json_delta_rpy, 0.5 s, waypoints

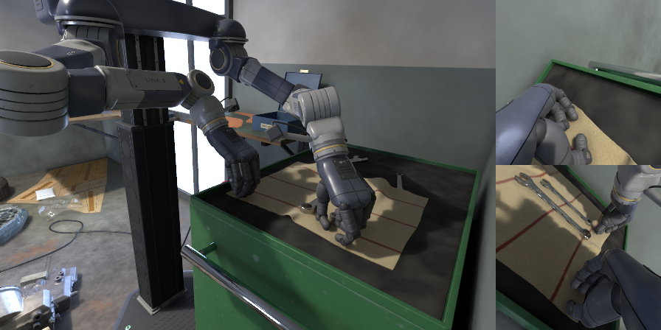R 401 -65 976, 4 1 -100, 99 10 4, 17, tips 15 31 125, 21 63 125, 4 63 125, -12 63 122, -28 65 109. L 623 -70 956, 0 0 -100, -86 50 0, 11, tips 17 -29 107, 17 -65 108, 6 -44 74, -10 -40 66, -21 -39 59. Base. Camera 771 -475 1233, -61 71 -34, 75 66 3

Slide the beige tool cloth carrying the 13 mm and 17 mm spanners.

{"right": {"position": {"x": 1.0, "y": -43.8, "z": 25.7}, "rotation": {"roll": -0.3, "pitch": 0.0, "yaw": 0.0}, "grip": 0.32, "thumb": {"thumb_x": -1.4, "thumb_y": -10.7, "thumb_z": 0.4}, "index": {"index_x": 0.0, "index_y": 8.0, "index_z": 0.0}, "middle": {"middle_x": 0.0, "middle_y": 8.0, "middle_z": 0.0}, "ring": {"ring_x": 0.0, "ring_y": 8.0, "ring_z": 0.0}, "little": {"little_x": 0.0, "little_y": 9.0, "little_z": 0.0}}, "left": {"position": {"x": -0.2, "y": -37.8, "z": 25.6}, "rotation": {"roll": 0.2, "pitch": 0.1, "yaw": 0.0}, "grip": 0.19, "thumb": {"thumb_x": -0.1, "thumb_y": 6.7, "thumb_z": 0.0}, "index": {"index_x": -1.4, "index_y": -7.3, "index_z": 0.4}, "middle": {"middle_x": 0.0, "middle_y": -0.2, "middle_z": 0.1}, "ring": {"ring_x": 0.0, "ring_y": 0.0, "ring_z": -0.6}, "little": {"little_x": 0.7, "little_y": -0.1, "little_z": 0.0}}, "base": {"forward": 0.0, "left": -0.1, "turn_left": 0.0}}
